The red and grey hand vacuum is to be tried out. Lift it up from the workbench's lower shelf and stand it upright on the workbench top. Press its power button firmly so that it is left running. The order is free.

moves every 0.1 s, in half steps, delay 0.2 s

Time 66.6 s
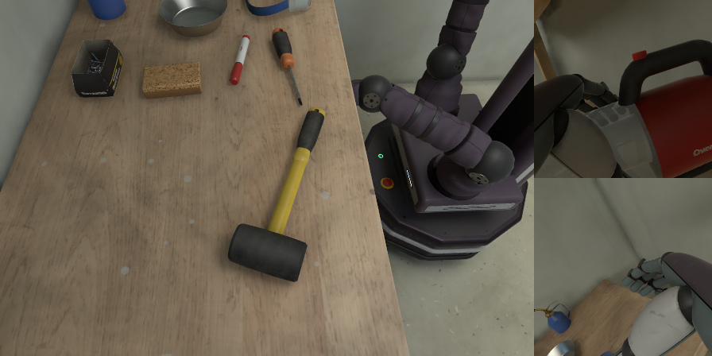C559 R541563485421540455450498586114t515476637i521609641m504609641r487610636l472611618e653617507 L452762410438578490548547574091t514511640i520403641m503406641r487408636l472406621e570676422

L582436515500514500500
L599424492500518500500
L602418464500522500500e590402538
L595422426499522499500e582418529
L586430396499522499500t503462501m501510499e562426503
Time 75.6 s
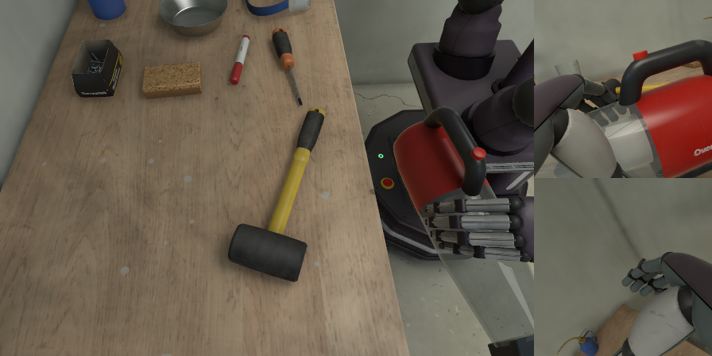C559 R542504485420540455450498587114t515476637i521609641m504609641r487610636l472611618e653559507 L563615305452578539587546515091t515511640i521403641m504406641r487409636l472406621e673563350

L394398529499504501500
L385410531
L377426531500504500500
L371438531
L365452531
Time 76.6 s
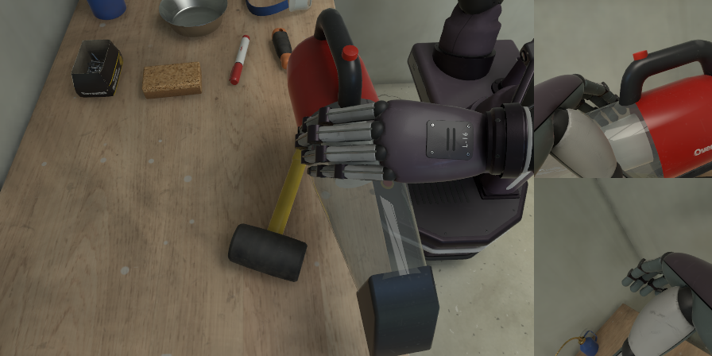C559 R541504485420540455450498587114t515476637i521609641m504609641r487610636l472611618e653559507 L517585315454579541588546511091t515511640i521403641m504406641r487409636l472406621e641560344

L360500525
L361504524499494501500
L361510524499492501500
L361514521
L363522520500490503500
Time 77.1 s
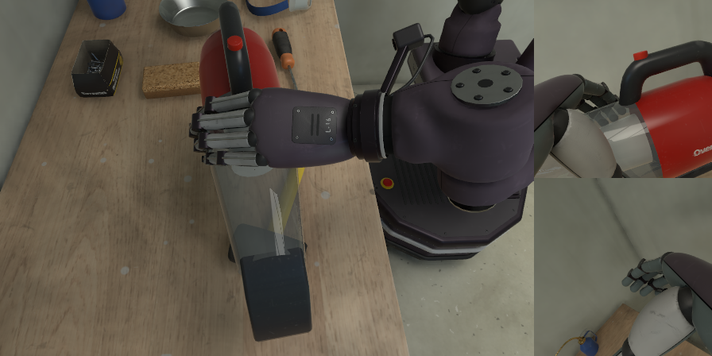C559 R541504485420541455450498587114t515476637i521609641m504609641r487610636l472611618e653559507 L487585320453578541588546512091t514511640i520403641m503406641r487408636l472406621e617565343

L365526517500490503500
L368534514500488503500
L373542513497488503500
L387552510497488503500
L407558508499490501500
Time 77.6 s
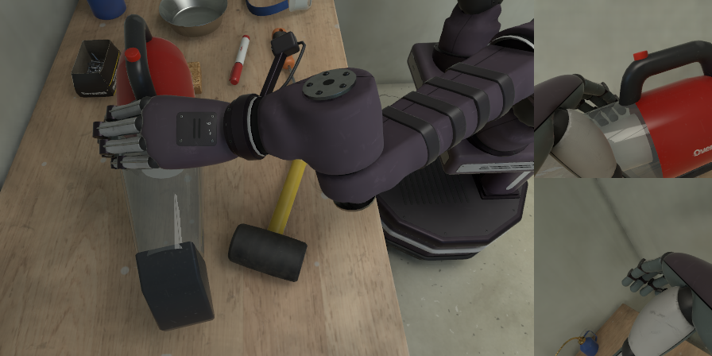C559 R541504485420541455450498587114t515476637i521609641m504609641r487610636l472611618e653559507 L459591324451578538587546517091t515511640i520403641m503406641r487408636l472406621e591579345

L438562505
R504498501 L463562502500496503500t503464501r500506500
L486556503
L497544503
L504538501499498501500
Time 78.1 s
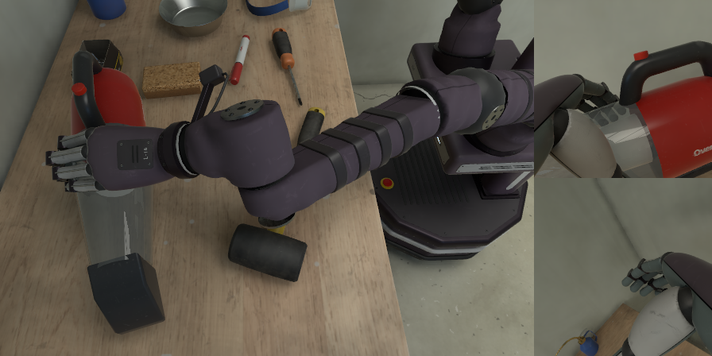C559 R541504485421541455450498586114t515476637i521609641m504609641r487610636l472611618e653559507 L440605325449579535586546522091t515511640i520403641m503406641r487408636l472406621e573601344

L504530501
L504516501
hold
L504504501
hold
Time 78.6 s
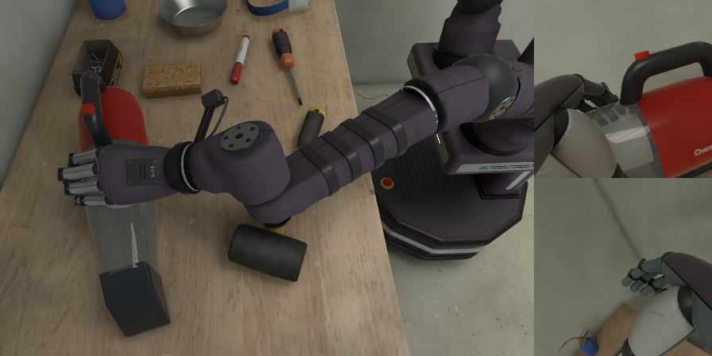C559 R542504485421540455450498586114t515476637i521609641m504609641r487610636l472611618e653559507 L439613325447578535585547523091t515511640i520403641m503406641r487409636l472406621e575596346

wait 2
L503508503t500482502i500512500m500505499r500503500
Lt499500500i500500501m500501500r500501500
Lt500502500i500498500m500498500r500498500l500498500
Lt500504500i500497500m500496500r500496500l500496500
L501506501t500510499i500491500m500489500r500489499l500490500
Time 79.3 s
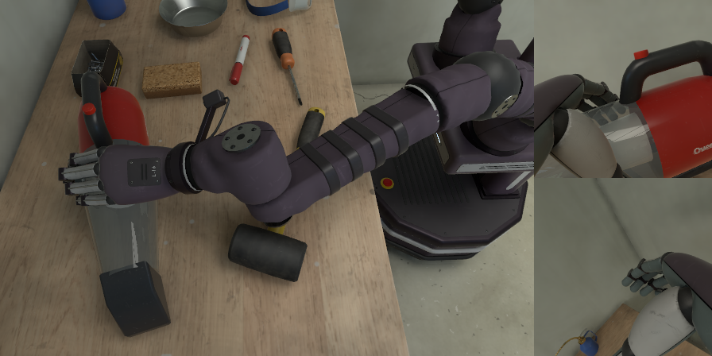C559 R542504485421540455450498586114t515476637i521609641m504609641r487610636l472611618e653559507 L439614325447578534585548523094t515511640i520401641m503404640r487407636l472406621e576596346

Lt500512498i500489500m500485500r500482500l500486498
Li501492500m501490500r500488500l500488496
Li501498500m501497500r500494500l500495498
hold
Li500501500m500501500l500499500
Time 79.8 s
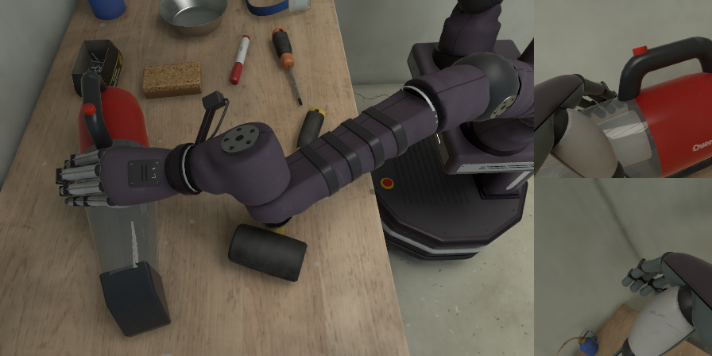C559 R542504485421541455450498586114t515476637i521609641m504609641r487610636l472611618e653559507 L439615325448578534585547523114t515524637i521389641m504389641r487390636l472388618e575596346

Ll500501501
hold
hold
Ll500501501
Ll500502501
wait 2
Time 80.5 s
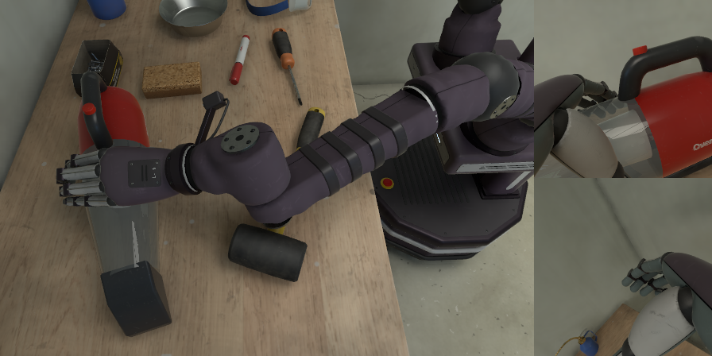C559 R542504485421540455450498586114t515476637i521609641m504609641r487610636l472611618e653559507 L439615325448578534585547523114t515525637i521390641m504390641r487390636l472387617e575596346

hold
Ll500498499
hold
Ll500498499
hold
hold
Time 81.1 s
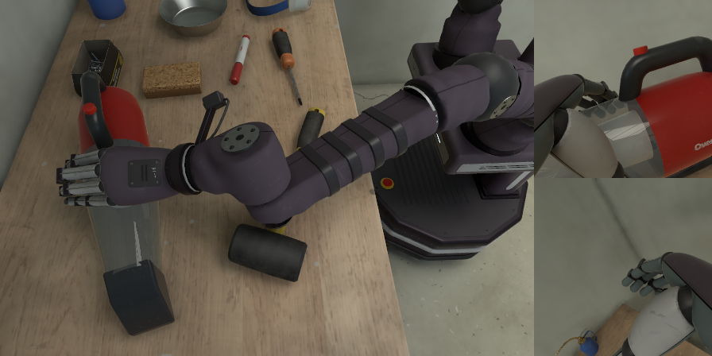C559 R542504485421540455450498586114t515476637i521609641m504609641r487610636l472611618e653559507 L439615325448578534585547522114t515525637i521390641m504390641r487390636l472388618e575596346

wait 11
Ll500501501
hold
hold
hold
Ll500501501
hold
Ll500501500
hold
Ll500499499
Ll500498499
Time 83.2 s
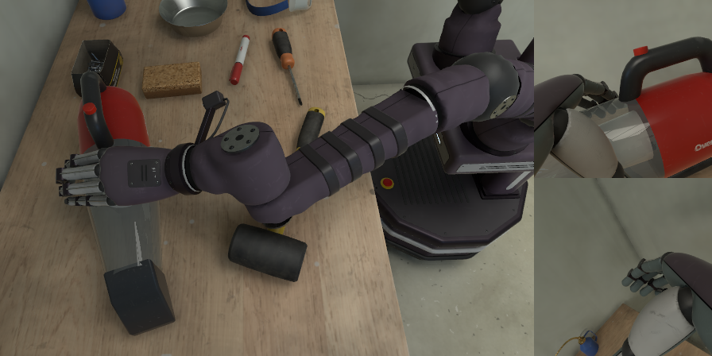C559 R541504485421541455450498586114t515476637i521609641m504609641r487610636l472611618e653559507 L439615325448578534585547523114t515525637i521390641m504390641r487390636l472391619e575596346

hold
Ll500497498
Ll500497498
Ll500497498
Ll500496498
Ll500495497
L506492500
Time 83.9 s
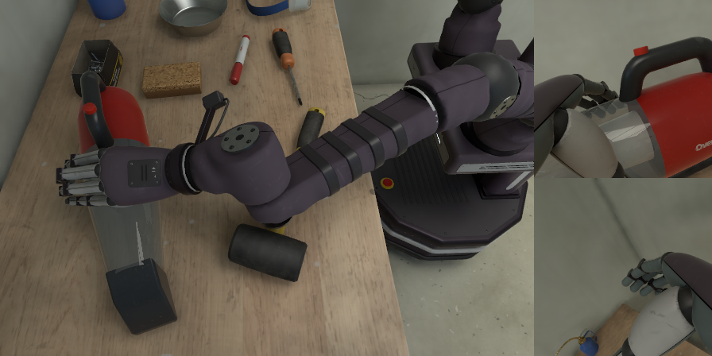C559 R542504485421540455450498586114t515476637i521609641m504609641r487610636l472611618e653559507 L439615325448578534585547522114t515525637i521390641m504390641r487390636l472391619e575596346

L513480496
L520456495496502504500l500498499
L524426496490504510500l500498499
L520404509480508517500l500499500
L510394521474510522500l500502501
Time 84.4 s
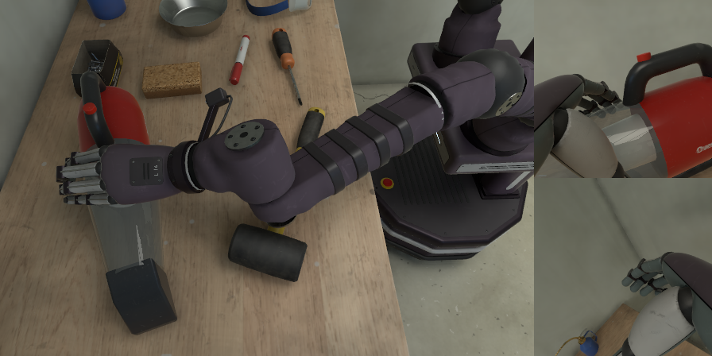C559 R541504485421541455450498586114t515476637i521609641m504609641r487610636l472611618e653559507 L441611325447578534585548522114t515525637i521390641m504390641r487390636l472388617e577594346

L497392534469512528500
L490390538469510531500
L485390539469508531500
L488392537470506529500
L490408532473506527500
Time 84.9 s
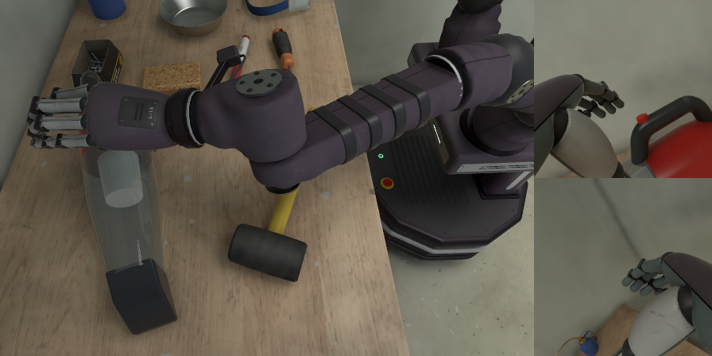C559 R541504485421541455450498586114t515476637i521609641m504609641r487610636l472611618e653559507 L441590329437574523577564506114t515525637i521390641m504390641r487390636l472389618e579590347

L493430527479506521500
L496456521486504514500
hold
L500490506
hold
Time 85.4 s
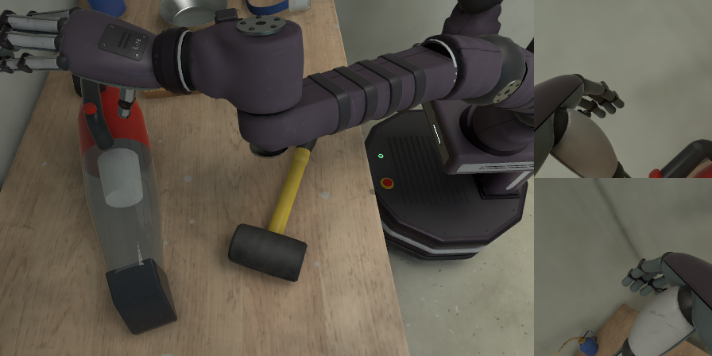C559 R541504485421541455450498586114t515476637i521609641m504609641r487610636l472611618e653559507 L438575334427567514566575491114t515525637i521390641m504390641r487390636l472389618e577592350

hold
L503498500
hold
hold
hold
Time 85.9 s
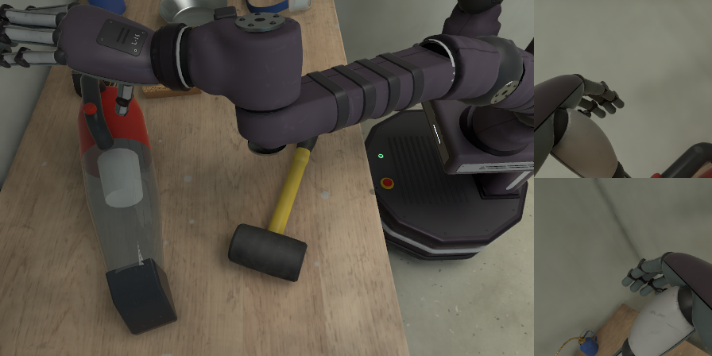C559 R541504485421540455450498586114t515476637i521609641m504609641r487610636l472611618e653559507 L438574334426566514566575491114t515525637i521390641m504390641r487390636l472389618e576592350

Lt502498501i500499499
Lt527481505i501488496m500493500r500498500
Lt561445495i503472488m500473497r499487498l498496498
Lt567410473i504466482m500462492r498472493l495489493
Lt532392450i504471480m500460485r496461483l491482486
Lt486410451i503482486m500469482r496469482l490481483
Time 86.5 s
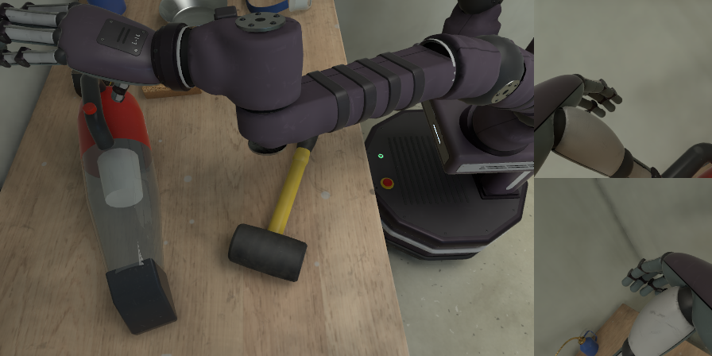C559 R542504485421540455450498586114t515476637i521609641m504609641r487610636l472611618e653559507 L438574334426566514566575491111t547504641i522376636m504380641r487385635l471388617e576592350

Li502488489m500480485l492488488
Lt486484491i500496496l496494493
Lt495504504i494519515m500517512r500505504l499500499
Lt495522513i488560533m499572527r502541521l501519514
Lt482538514i490590529m501620495r506601507l507565519
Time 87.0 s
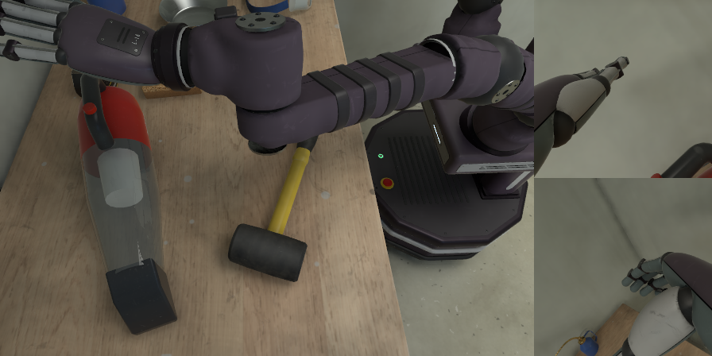C559 R542504485421540455450498586114t515476637i521609641m504609641r487610636l472611618e653559507 L438574334426566514566575491032t566384584i527344613m504331618r482344616l459366600e576592350

Lt469550504i497589508m503606452r508613456l516596486
Lt466546493i499549497m503556437r507573434l516576450
Lt476531493i500515497r503521455l510533447
Lt487515494i500504499l503504473
Lt495505497i500504499r500500495l501499493
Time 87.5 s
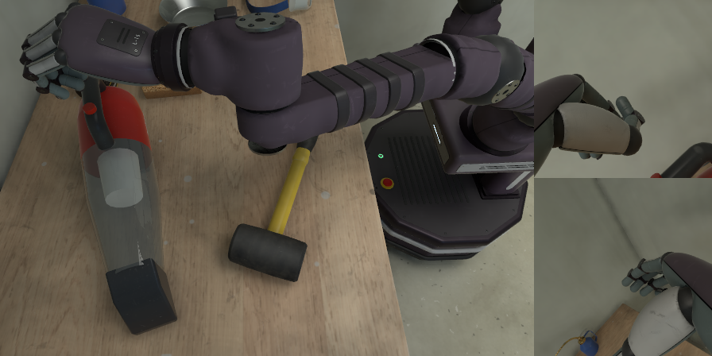C559 R541504485421541455450498586114t515476637i521609641m504609641r487610636l472611618e653559507 L438574334426566514566575491000t536438595i516450643m506464593r491467587l475465590e576592350

L503502500i500505498m500500499
L503514500i500504498l500500499e514486492
L503526500t499501500e524476490
L504542501e531468489
L504548501e530472490
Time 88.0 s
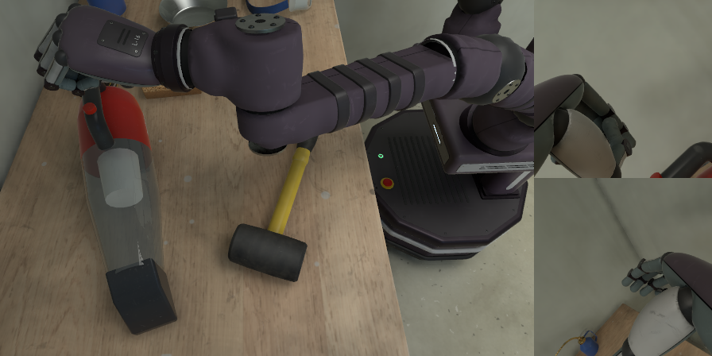C559 R541504485421541455450498586114t515476637i521609641m504609641r487610636l472611618e653559507 L438575334426566514566575491000t522453589i515456641m507465580r491468571l478468563e577591350

L504546501
L503538503
L503530503
L503526503
L503524500
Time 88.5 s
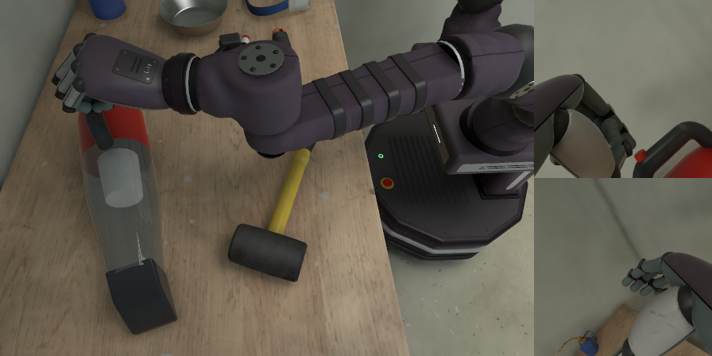C559 R541504485421541455450498586114t515476637i521609641m504609641r487610636l472611618e653559507 L438584334426566514565575491000t522454589i516457640m507465580r491468571l477469563e582586348

L503520500i500501500
hold
Li501504499
hold
L497516500i501506498
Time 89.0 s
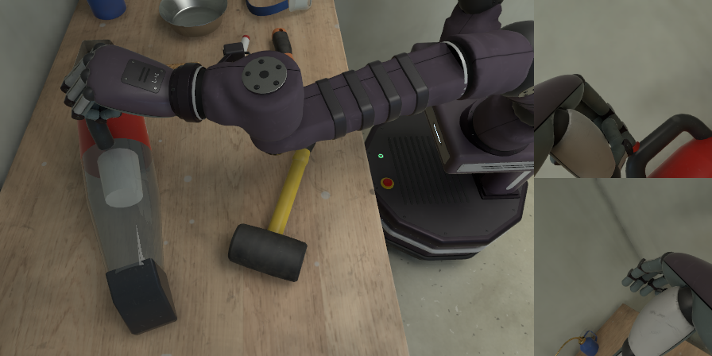C559 R542504485420540455450498586114t515476637i521609641m504609641r487610636l472611618e653559507 L439586334426565514565576491000t521454589i515454642m507465580r491468571l477469563e584584347

Li501507498
Li501508497
Li501509497
L496504499i501510496
L496490499
L501464499i502510496
L511434500i502509496
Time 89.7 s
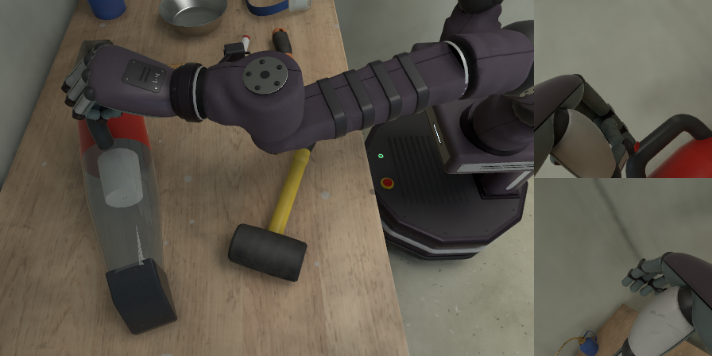C559 R542504485420540455450498586114t515476637i521609641m504609641r487610636l472611618e653559507 L439586334426565514565576491000t521454589i515455642m507465580r491468571l477469563e584584347

L541416502
L571414504i500499500
L599430504i499497502
L616448501i499496502
L622464504i499496502
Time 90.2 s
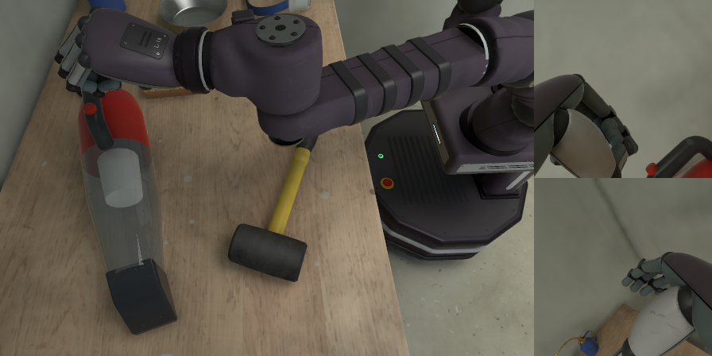C559 R541504485421540455450498586114t515476637i521609641m504609641r487610636l472611618e653559507 L444574334426566514565575491000t521454589i517463638m507465580r491468571l477469563e586582348

L619472504
L599478504i500497501
L575484502
L545490500i500499500
hold
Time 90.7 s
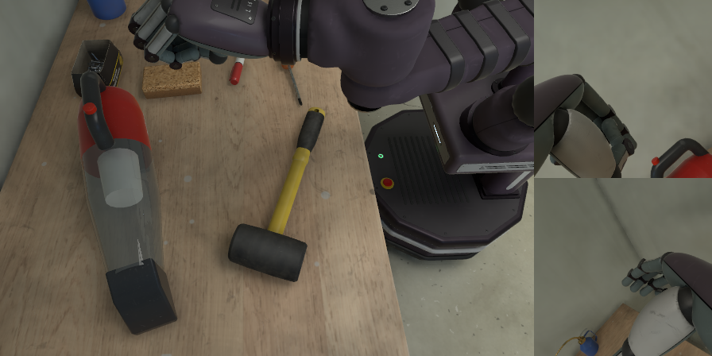C559 R542504485421541455450498586114t515476637i521609641m504609641r487610636l472611618e653559507 L467567335426566514565575491000t521454589i516458641m507465580r491468571l477469563e611566347

hold
L504498501
hold
hold
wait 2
L504498501
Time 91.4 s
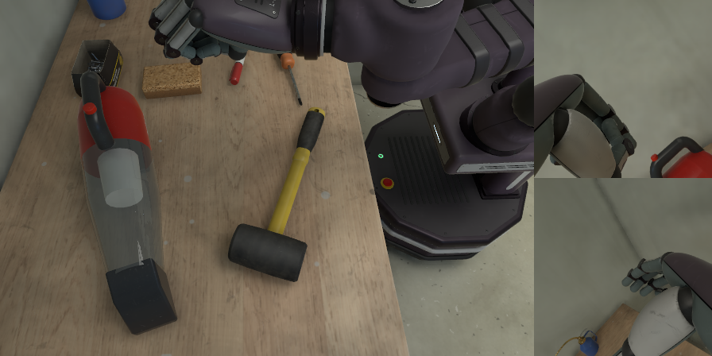C559 R541504485421541455450498586114t515476637i521609641m504609641r487610636l472611618e652559507 L471566335426566514566575491000t521454589i516458641m507465580r491468571l477469563e616564347

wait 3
L503498500
Lt500500506i499493502m500500503
Lt499506528i498477505m499499517r500501511l500502504
Lt497533548i501452504m497472548r498493536l499505525
Lt494561541i504449499m496448552r496452561l494479555
Lt495562519i504464497m498440537r498424551l492435554
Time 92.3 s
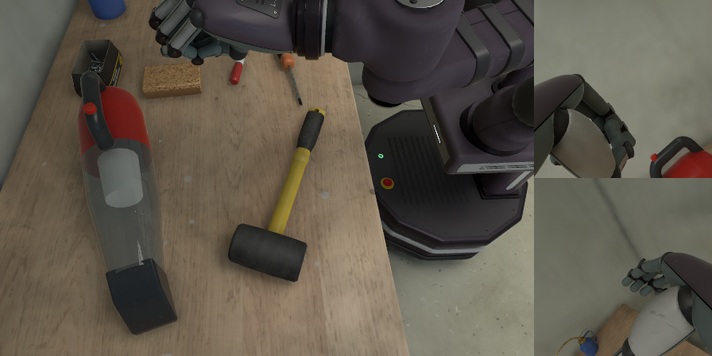C559 R541504485421540455450498586114t515476637i521609641m504609641r487610636l472611618e653559507 L471566335426566514566575491000t522454599i515449643m507466586r491469573l478469564e617564347

Lt497537501i505478495m500453513r498441525l494420526
Lt499515496m501474502l498447501
Lt500505498m501487500r499488499l502477493
hold
Ll502496498
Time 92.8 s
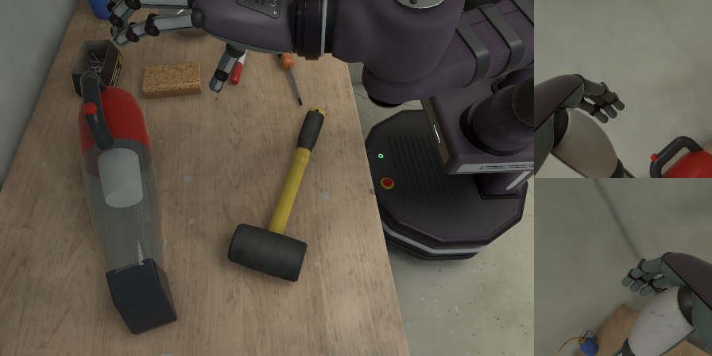C559 R541504485421541455450498586114t515476637i521609641m504609641r487610636l472611618e653559507 L471566335426566514566575491114t515523638i521391641m504393640r488399637l470394621e617564347

hold
hold
hold
hold
hold
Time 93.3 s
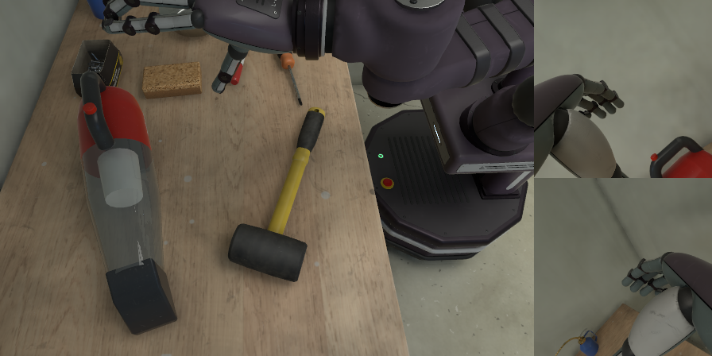C559 R541504485421541455450498586114t515476637i521609641m504609641r487610636l472611618e653559507 L471566335426566514566575491114t516525637i521390640m504390641r487390636l472389618e617564347

hold
hold
hold
hold
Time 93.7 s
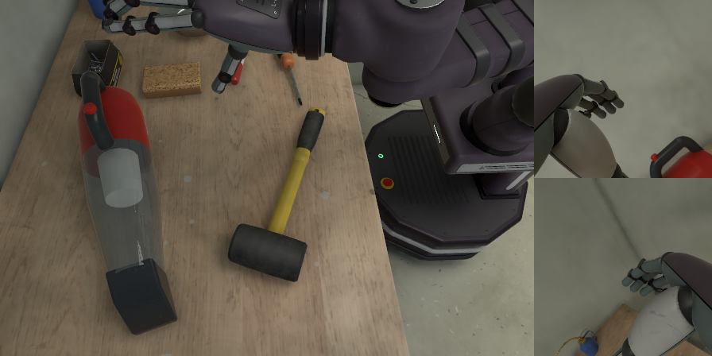C559 R541504485421541455450498586114t515476637i521609641m504609641r487610636l472611618e653559507 L471566335426566514566575491114t516525637i521390640m504390641r487390636l472389618e617564347

hold
hold
hold
hold
hold
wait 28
done
